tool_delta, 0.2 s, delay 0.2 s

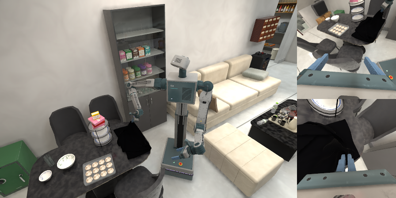R -293 1235 1403, -52 82 24, -11 -34 93, 6. L 140 1063 775, -79 56 23, 45 29 85, 110. Camera 2162, -4 55 83, 100 8 0

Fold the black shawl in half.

R566469478498508515495 L500500500500500500500
